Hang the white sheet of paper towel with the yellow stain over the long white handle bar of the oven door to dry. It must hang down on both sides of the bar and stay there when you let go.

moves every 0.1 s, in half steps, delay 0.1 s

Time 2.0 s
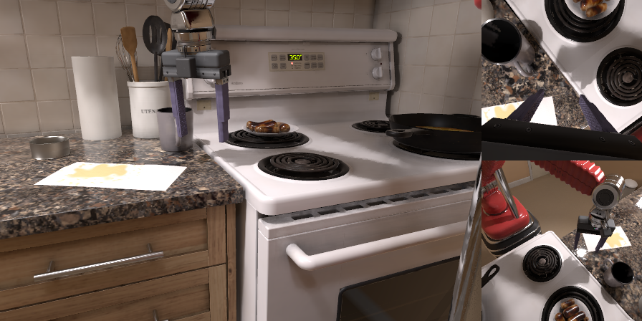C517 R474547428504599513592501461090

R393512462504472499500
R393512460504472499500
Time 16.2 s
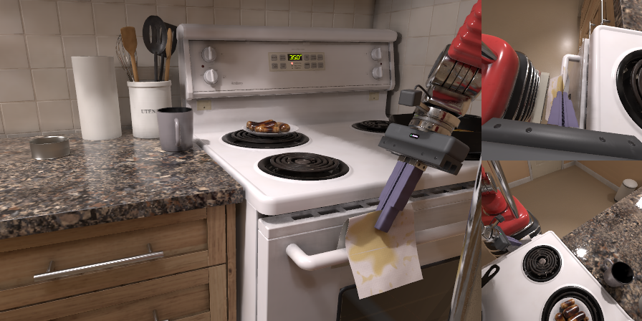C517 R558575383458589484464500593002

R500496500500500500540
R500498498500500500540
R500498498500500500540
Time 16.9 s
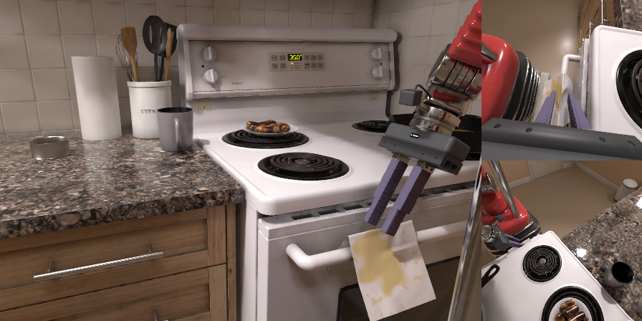C517 R559575383458589484464500593035

hold
hold
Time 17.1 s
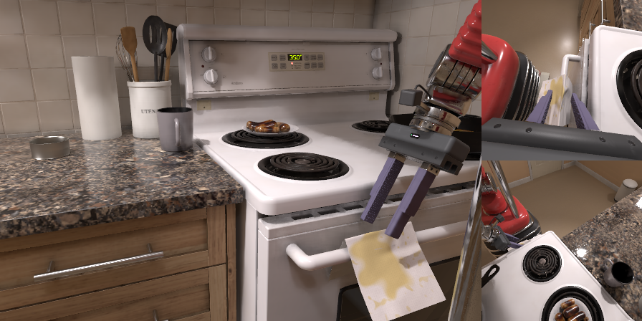C517 R559575383458589484464500593051

R498496500
R498486500
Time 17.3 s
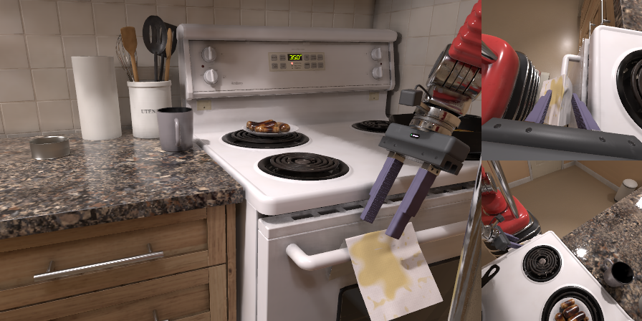C517 R559575383458589484464500593051

R500470500
R502448500
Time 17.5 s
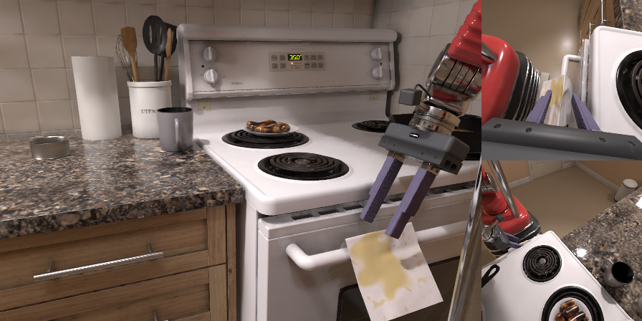C517 R558575382458589484464500593051

R502430498
R503418494
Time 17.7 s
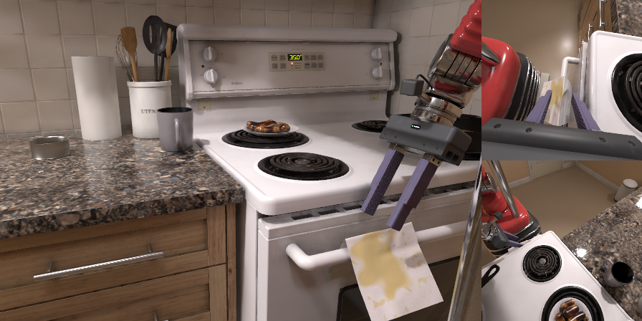C517 R558570383458589484464500593051

R504412490
R504416490
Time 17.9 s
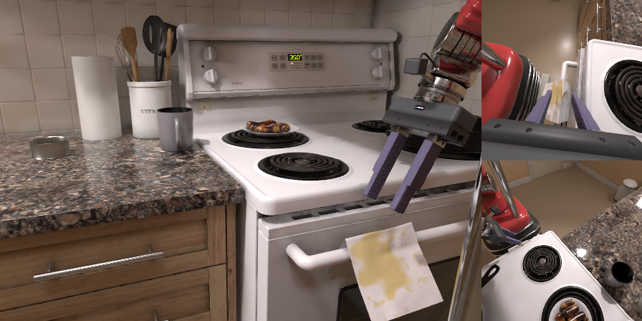C517 R559559382458589484465500594051

R504424488
R504442490
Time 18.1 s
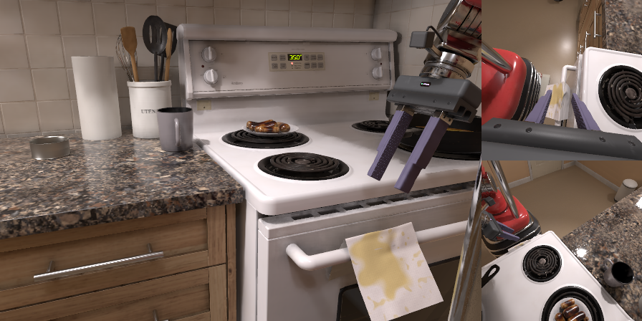C517 R559553381458589484465500594051

R503460492
R501480494
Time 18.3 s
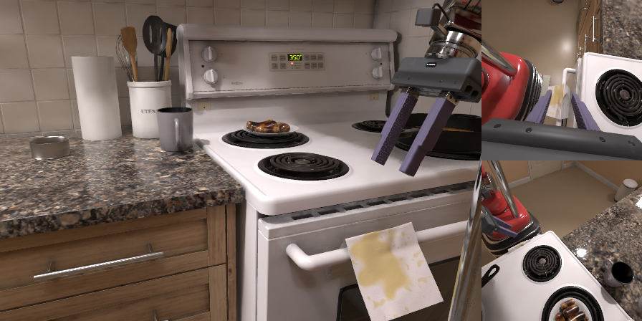C517 R560546380458589484465500594051

hold
hold
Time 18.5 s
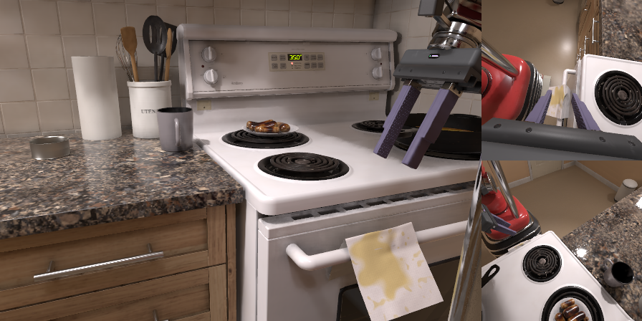C517 R560544379458589484464500593051

hold
hold
hold
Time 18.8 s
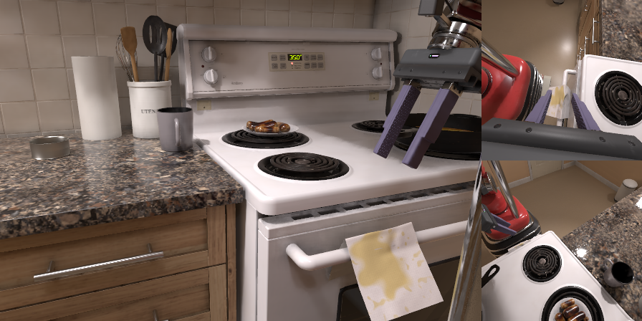C517 R560544379458589484464500593051

hold
hold
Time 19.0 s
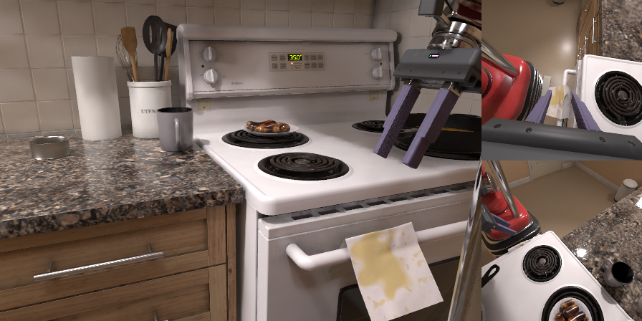C517 R560544379458589484464500593051

hold
hold
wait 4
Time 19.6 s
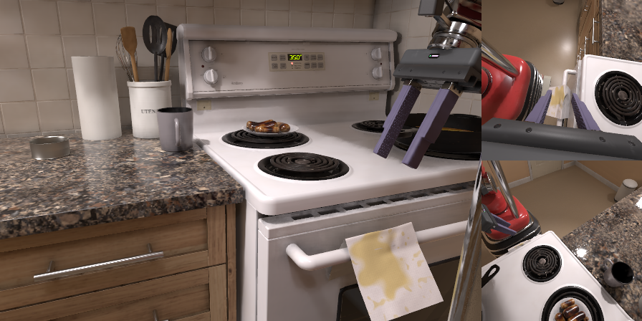C517 R560544379458589484464500593051

hold
hold
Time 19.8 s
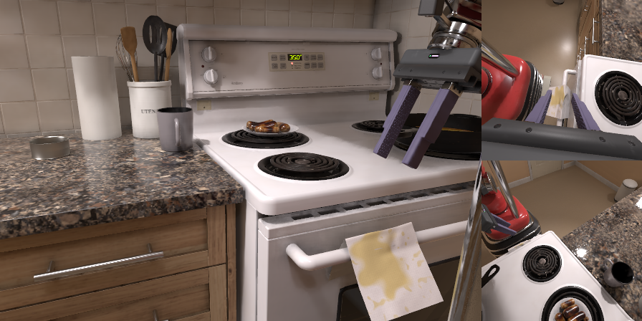C517 R560544379458589484464500593051

hold
hold
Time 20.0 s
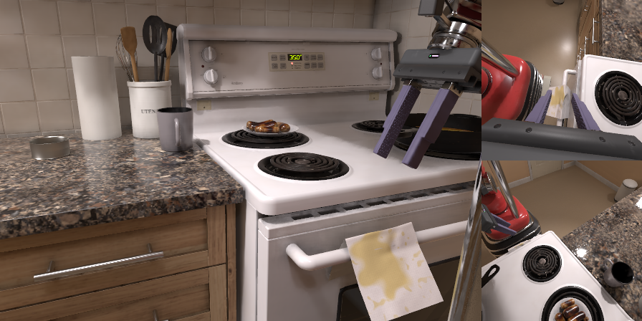C517 R560544379458589484464500593051

done
